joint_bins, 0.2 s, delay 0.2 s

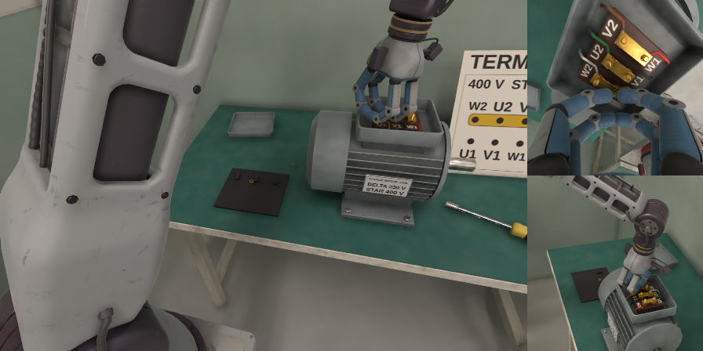R joints 33 28 88 5 71 109, 794 -285 228, -5 13 -99, -80 -60 -4, 5, tips 19 -10 131, 18 10 130, -18 6 130, -18 -6 130. Torso joints 305. Base. Camera 275 -215 535, 70 23 -68, 25 -96 -7

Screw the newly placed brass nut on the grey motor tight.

132 123 137 142 116 141 0 128 128 128 128 128 128 128 128 128 128 128 128 128 128 128 128
